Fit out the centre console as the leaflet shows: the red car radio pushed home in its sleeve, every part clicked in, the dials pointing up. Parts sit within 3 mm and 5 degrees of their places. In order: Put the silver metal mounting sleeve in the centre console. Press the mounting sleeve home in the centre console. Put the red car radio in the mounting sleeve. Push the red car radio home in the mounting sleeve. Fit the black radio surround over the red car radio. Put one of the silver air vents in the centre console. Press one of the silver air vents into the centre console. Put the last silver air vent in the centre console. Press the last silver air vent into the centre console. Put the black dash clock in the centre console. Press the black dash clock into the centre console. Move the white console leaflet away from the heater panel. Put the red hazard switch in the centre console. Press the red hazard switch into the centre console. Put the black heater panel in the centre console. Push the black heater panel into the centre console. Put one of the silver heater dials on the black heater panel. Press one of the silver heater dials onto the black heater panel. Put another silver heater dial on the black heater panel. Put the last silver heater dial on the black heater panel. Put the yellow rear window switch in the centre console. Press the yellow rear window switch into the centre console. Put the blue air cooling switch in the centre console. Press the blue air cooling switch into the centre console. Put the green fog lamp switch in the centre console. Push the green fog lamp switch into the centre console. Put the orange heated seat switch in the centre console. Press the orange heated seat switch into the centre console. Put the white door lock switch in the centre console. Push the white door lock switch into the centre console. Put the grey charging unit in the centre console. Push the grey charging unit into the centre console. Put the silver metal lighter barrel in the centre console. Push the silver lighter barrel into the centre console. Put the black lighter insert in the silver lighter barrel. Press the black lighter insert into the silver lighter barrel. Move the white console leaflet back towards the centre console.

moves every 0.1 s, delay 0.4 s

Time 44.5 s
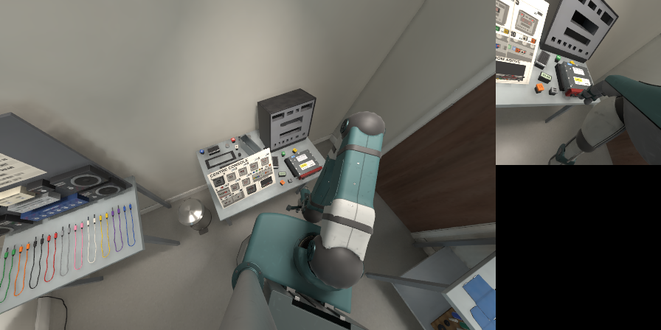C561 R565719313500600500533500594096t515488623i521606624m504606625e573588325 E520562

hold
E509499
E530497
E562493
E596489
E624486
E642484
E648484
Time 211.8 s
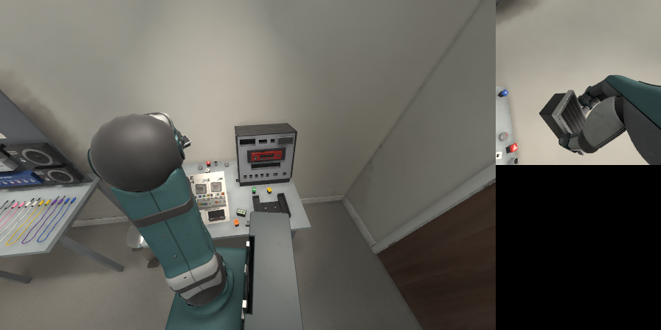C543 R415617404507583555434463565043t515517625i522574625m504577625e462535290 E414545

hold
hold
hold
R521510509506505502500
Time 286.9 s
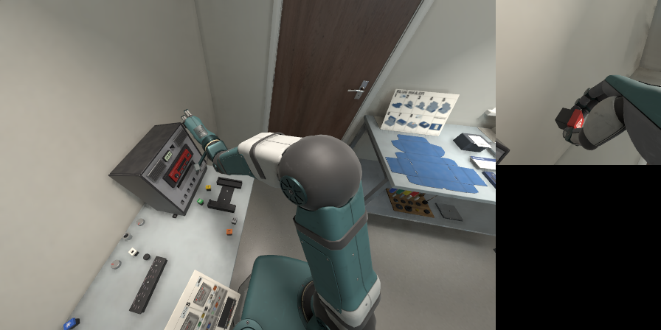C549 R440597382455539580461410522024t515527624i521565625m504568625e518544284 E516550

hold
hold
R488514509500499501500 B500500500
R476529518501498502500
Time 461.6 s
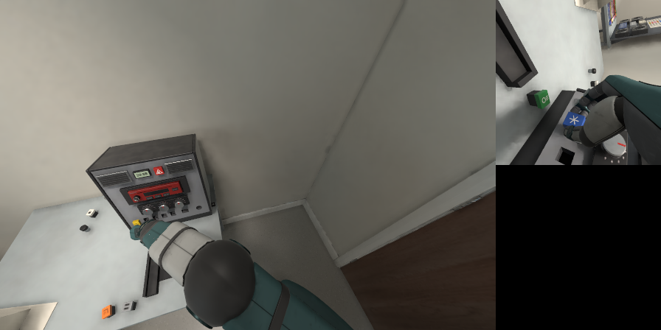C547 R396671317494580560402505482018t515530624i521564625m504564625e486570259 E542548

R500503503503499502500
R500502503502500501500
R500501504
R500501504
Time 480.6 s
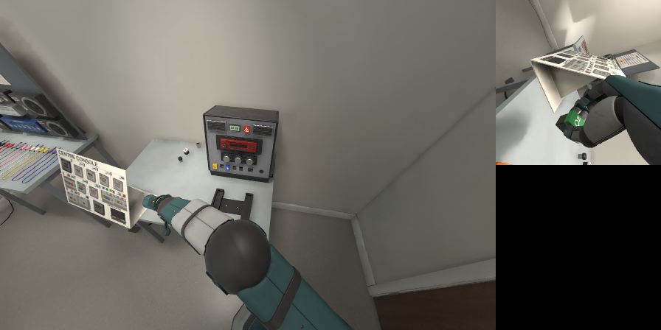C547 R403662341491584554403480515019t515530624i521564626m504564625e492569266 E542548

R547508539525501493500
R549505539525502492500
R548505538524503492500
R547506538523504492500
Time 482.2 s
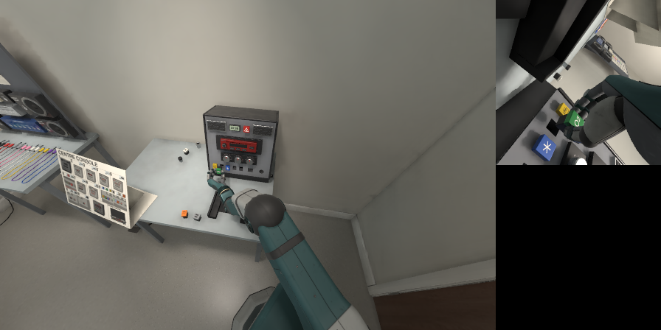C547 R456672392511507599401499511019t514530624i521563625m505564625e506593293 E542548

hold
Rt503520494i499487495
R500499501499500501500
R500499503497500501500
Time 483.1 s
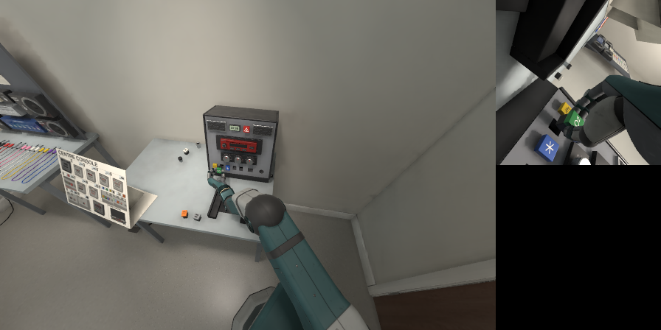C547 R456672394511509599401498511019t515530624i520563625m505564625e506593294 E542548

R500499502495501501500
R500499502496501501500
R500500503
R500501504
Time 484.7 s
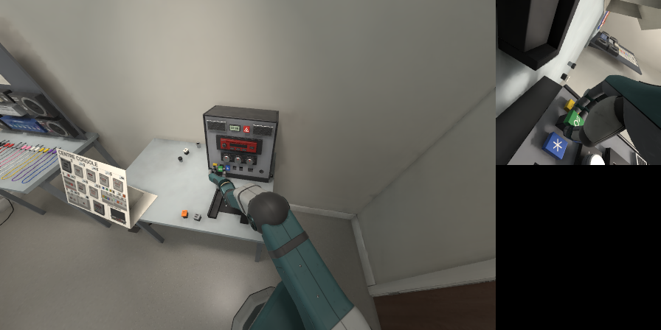C547 R457673397513523596401497514019t515530624i521563625m505564624e508591294 E542548

R500501501504500499500
R501501502504500499500
R501501502504500500500
R500502501504500500500
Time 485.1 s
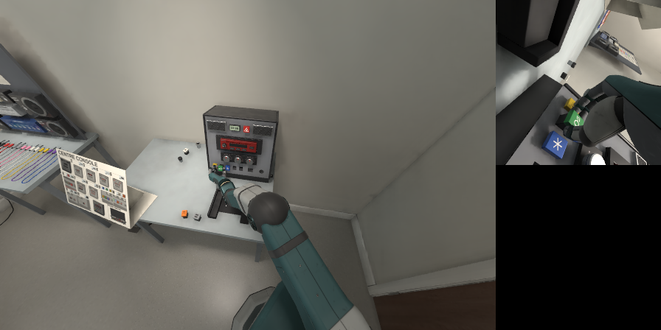C547 R458673398513521597401497514019t515530624i521563625m505564625e508591294 E542548

R500502501505500499500
R500502502504500499500
R499503502504500500500
R499503501504500500500
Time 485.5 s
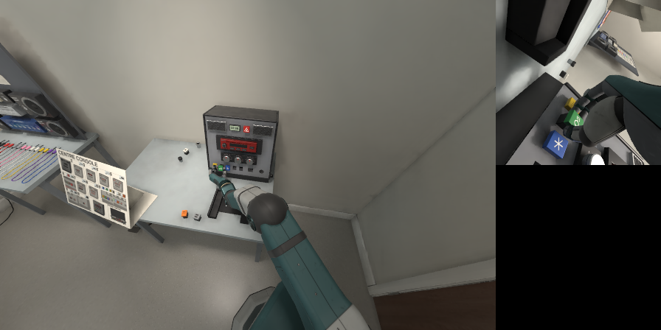C547 R458673399513516598401497514019t515530624i521563625m505564625e508594295 E542548

R499502501504500499500
hold
R499501500501500500500
hold
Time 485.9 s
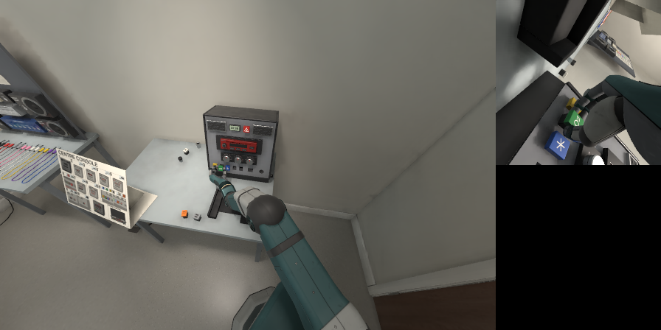C547 R458674399513510599401497513019t515530624i521563625m505564625e507597295 E542548

hold
Rt502515496i499490497m500496499
Rt501505499i500497499m500498500
Rt500499500i500501500m500501500
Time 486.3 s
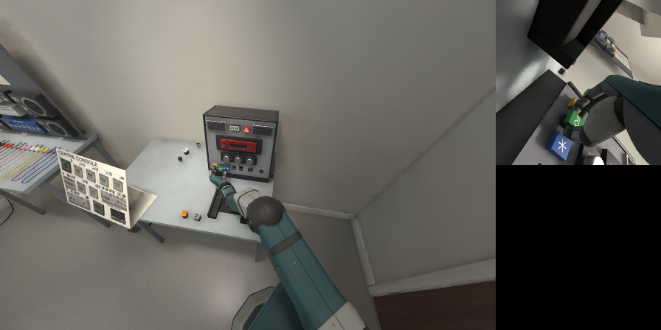C547 R457674400513506599401497513019t515530624i521563625m505564625e507599296 E542548

Rt500497500i500503500m500503500
Rt500495500i500505500m500505500
Rt500491500i500508500m500507500
Rt501490500i500509500m500504500
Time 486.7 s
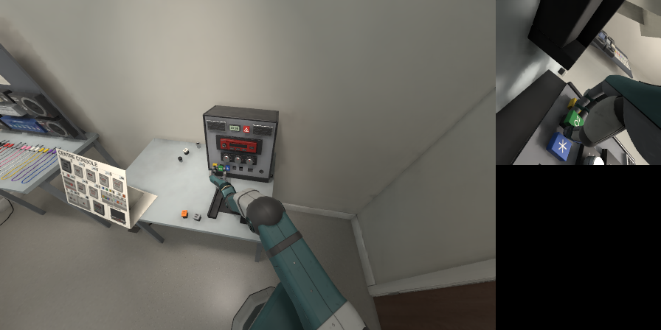C547 R457675400513506599401497513020t515530624i521564625m505565625e507599296 E542548

R500500500t501490500i500510500
Rt501489501i500510501
Rt501489501i500510501
R501500500t501489502i500511502
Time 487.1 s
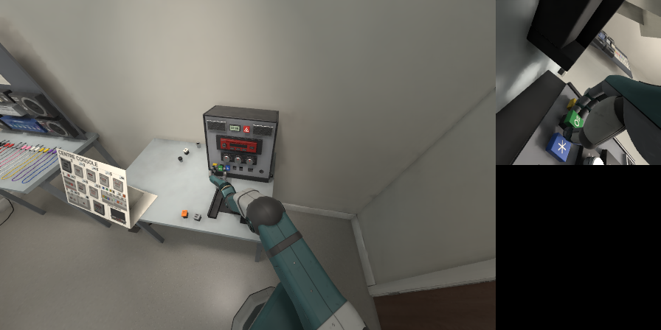C547 R457675399513506599401497513026t515528624i521566624m505571625e507599296 E542548

R500498495500500500500t500488502
R500497489500499500500t500488502i501511502
R499497485500499500500t500489501i500503501
R498496485500499500500t500503500i500495500
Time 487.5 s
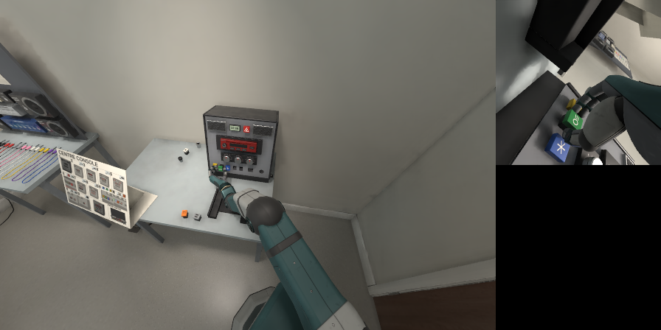C547 R457674399513506599401497513029t515525623i521568624m505572625e507599296 E542548

R499497491t500507499i500493499
R500499497500500500500
Ri500498500
Rt500502500
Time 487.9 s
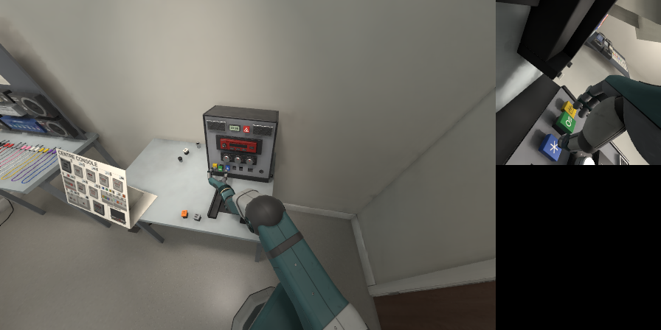C547 R456673394511506599401497511046t515514625i521578626m505572625e506596294 E542548

hold
hold
hold
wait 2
Rt500505500i500494500m500496500
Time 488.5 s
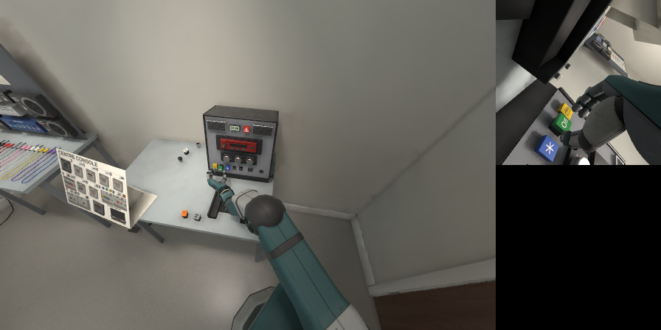C547 R456673393511506599401497511035t516522624i521572626m505572625e506594294 E542548

R501499500
R502498500i500494500m500495500
R502498501t499504500i500494500m500496500
R502500503t499504500i500494500m499496500
R502501506500501500500t500504500i500494500m499495500
R501502507t500504500i500494499m500495500
R501502507t500504500m500495500
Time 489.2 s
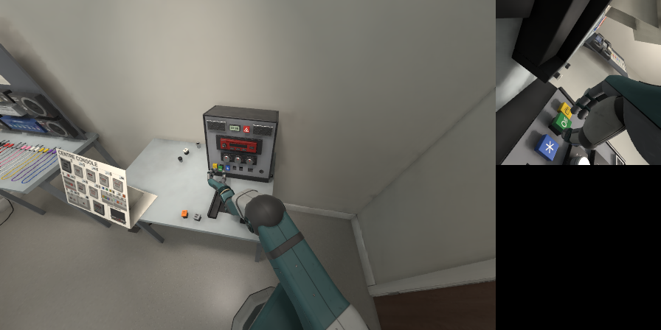C547 R457672393511506599401497511026t516526624i521566626m505568625e506594294 E542548

R501502508500501500500t500504500i500497500m500495500
R502502508t500504500m500496500
R501502507i500501500m500499500
R501501506t500505498i500496498m500498499
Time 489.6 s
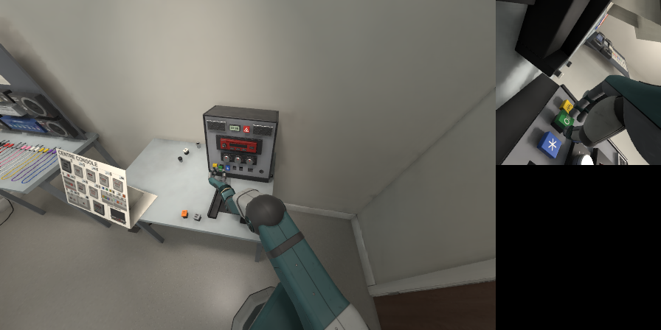C547 R457673395512506599401497512015t515531624i521559626m504562625e507595294 E542548

R501501506500501500500t501511496i500492497m500496498
R502502507t501515495i499490497m500494498
R502502507m500496499
R501502508t501507498i500497499m501500500
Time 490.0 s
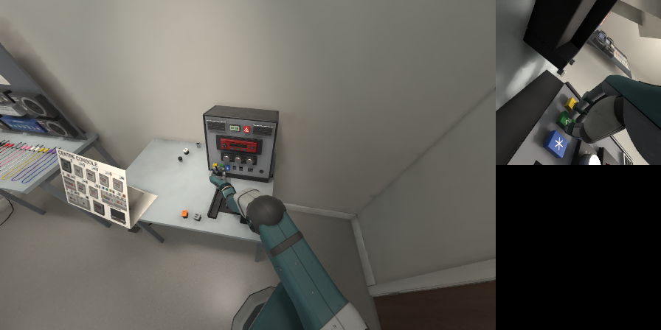C547 R458674398513506599401497513006t515535624i521556625m504557625e507598295 E542548

Rt501502499i500501500m500503501
R501502508
Ri500501501
hold
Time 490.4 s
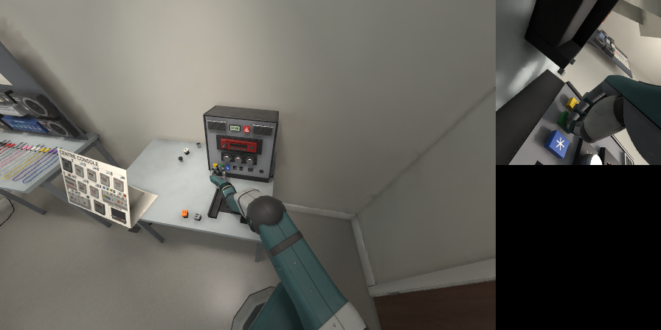C547 R458674399513507599401497513000t515540623i520551623m504552623e507599296 E542548

R501501506
R500499499500500500500t501498500i501507502m500505501
R497496490500499500500t501489501i501517503m500513501
R489494482497497501500t500482502i500518502m500516501
R482491478494496501500i500517500m500514500
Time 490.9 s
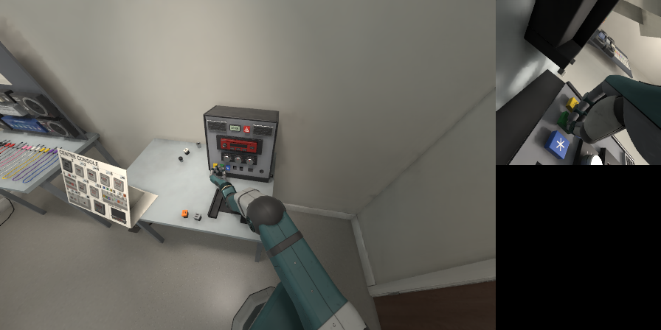C547 R458674400513507599401497513000t514538623i520550623m504555624e507599296 E542548

R474490474489495501500i500510500
R466489470485494500500t500496500m500503500
R462487464482494499500
R462487458480494498500
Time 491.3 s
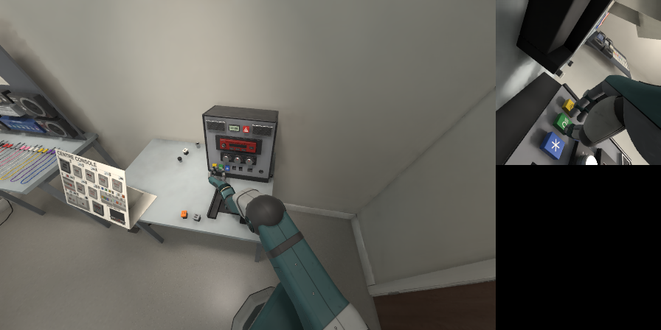C547 R456673395511508599401496511021t515529624i521564625m504566625e506595294 E542548

R465488454480495497500
R468490453480496496500
R469494452479497497500
R470498451479498498500
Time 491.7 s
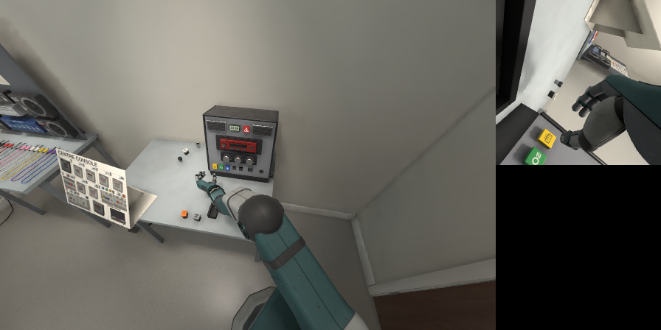C547 R442669382504528596400498504038t515520625i521573625m504574625e502583286 E542548

R472506452479500498500
R475513456479502497500
R480518464481503497500
R486519471485503497500
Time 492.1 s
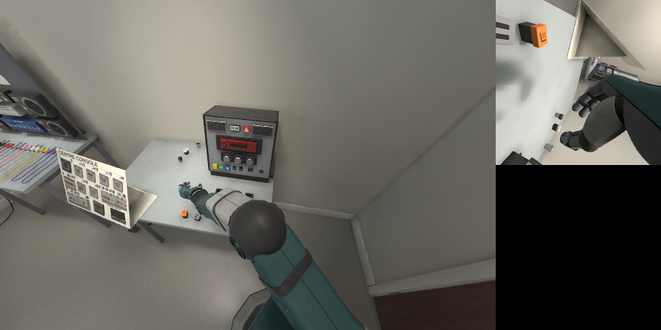C547 R428666362500554584400503498038t515520625i521574625m504574625e500570276 E542548

R492518478489502497500
R494515484492502497500
R496512490495501498500
R498510493497501499500
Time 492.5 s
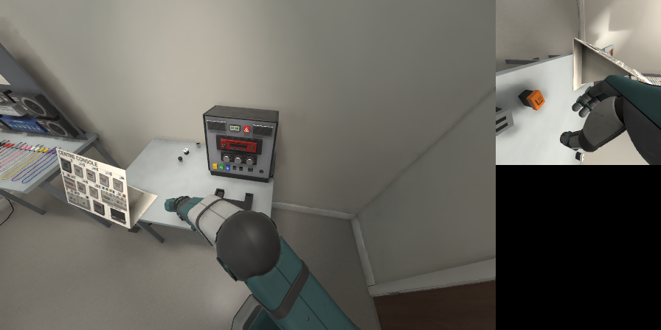C547 R419671344503576565400506498038t515520625i521574625m504574625e495569270 E542548

R500507495498501499500
R500504497
hold
R500500499500500500500
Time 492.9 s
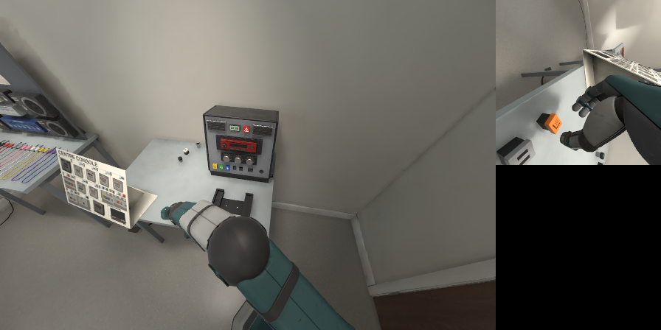C547 R416678337508583555401510500038t515520625i521574625m504574625e492572269 E542548

hold
hold
R501504502
R502509503
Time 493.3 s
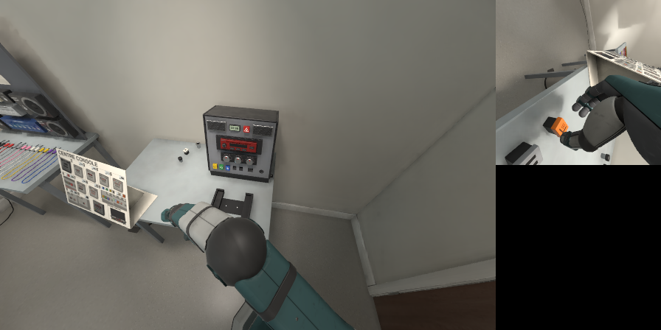C547 R416681335510584553401511501038t515520625i521574625m504574625e491573269 E542548

R502512504
R502512504
R502511505500500500500
R502510506
R501507505501500500500
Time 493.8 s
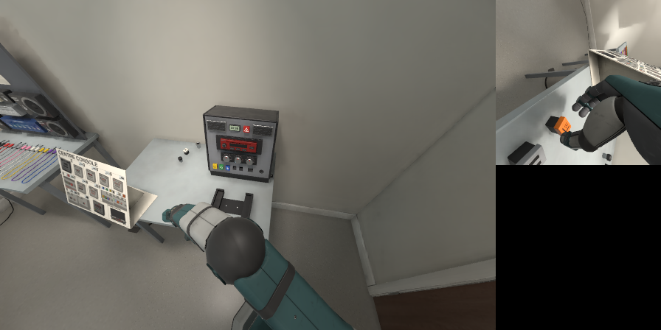C547 R417683336510584553401511501038t515520625i521574625m504574625e491574270 E542548

R501504503
R501503502
R501502502
R500502501
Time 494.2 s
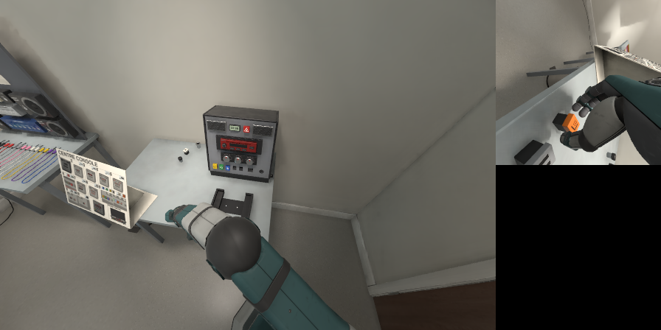C547 R418688338510584553401511501038t515520625i521574625m504574625e490577272 E542548

R500501500
hold
R500500500
hold
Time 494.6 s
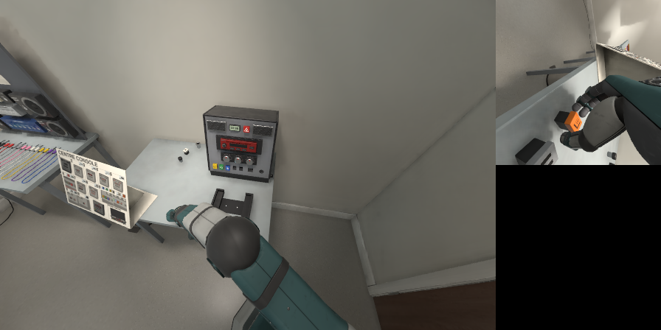C547 R418689339510584554401511501038t515520625i521574625m504574625e490579272 E542548

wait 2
R500500501t500514500i500488500m500488500
R500501502
Rt500509500i500488500m500489500
R501499500t501505498i500497499m500499499
R501495500t502514495i499494497m500498498
R500489500t502522492i499490495m501496497
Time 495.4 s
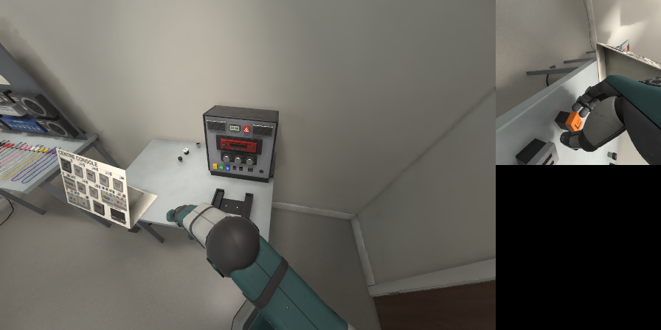C547 R418689339510584554401511501034t515522625i521571626m504571625e490579273 E542548

R500482500i499489496
R500477499t500512496i500491497
R501473500t500512497
R501474500
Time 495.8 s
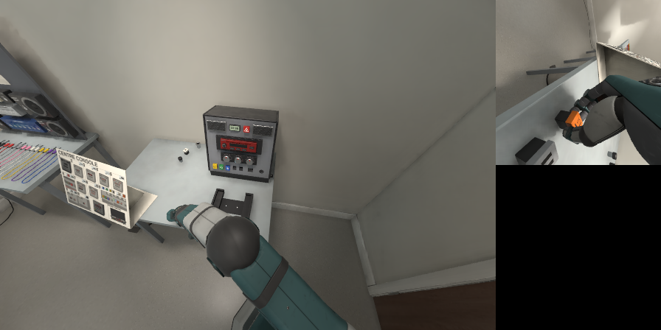C547 R418689340511584554401512502020t515530624i521564625m504565625e490579273 E542548

R501483500
R500494500
hold
hold
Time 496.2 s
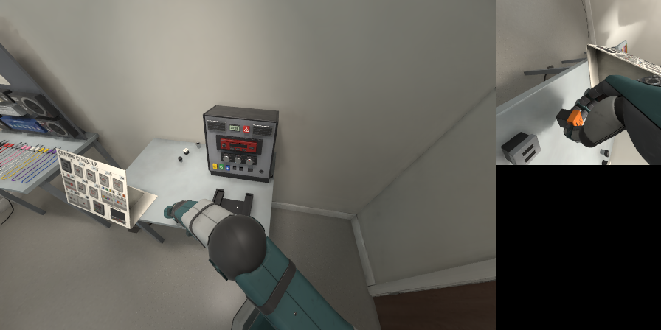C547 R418680340510584554401511501019t515531624i521564625m504565625e492573271 E542548

R523492511495511502500
R545483522490521505500
R557479524488526507500t501514496
R558480520488526507500t501517495i499490498m500494498
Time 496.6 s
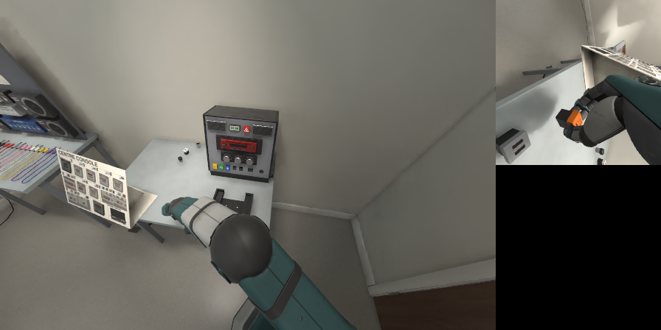C547 R418676340511584554401512501019t515531624i521564625m505565625e493571270 E542548

R558481518488526507500t502519494i499489497m500493498
R558481517489527507500t502519493i499488496
R557481515489527508500
R557481512490527508500
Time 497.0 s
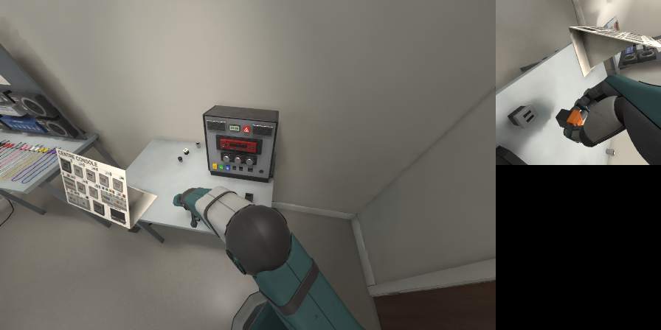C547 R433670346516590540403507524019t515531624i521564625m505565625e501565271 E542548

R557481509490527508500
R557482505491526508500
R557483501491526508500
R557484499491527508500
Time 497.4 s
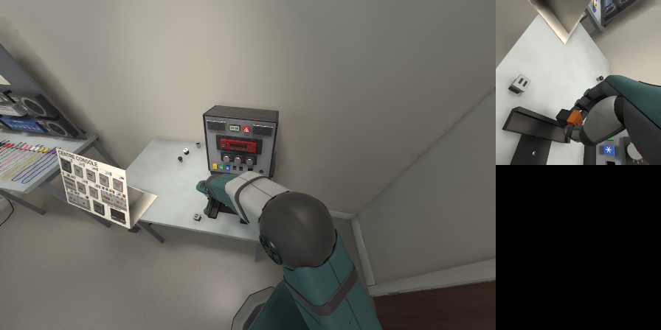C547 R456663351517597518419503559018t515531624i521564625m504565625e513556271 E542548

R556484497492527508500
R555484496493527509500
R553485494493528509500
R548487492493526508500
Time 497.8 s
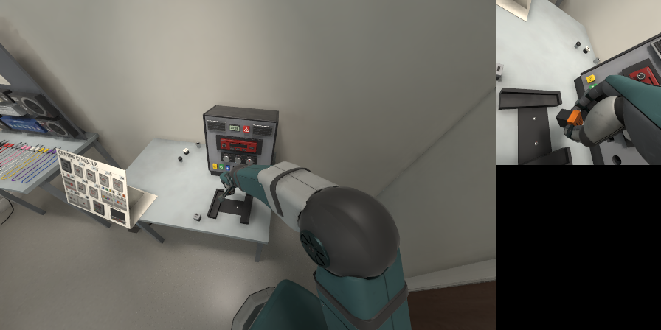C547 R479655353508600500447504585018t515531624i521564625m504565625e525548268 E542548

R531493495496516505500
R513498498
R504500501
R502500501499500499500
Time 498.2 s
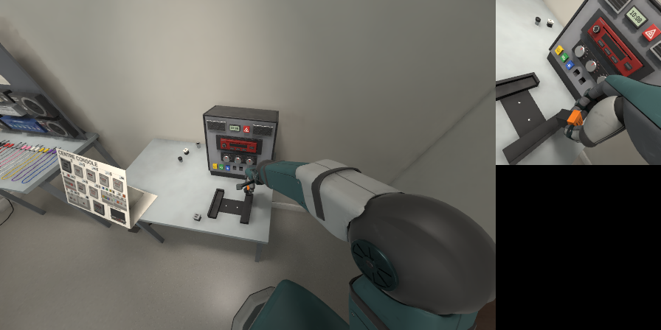C547 R500649350492599489483510598018t515531624i521564625m504565625e535542261 E542548

hold
hold
hold
B498500497
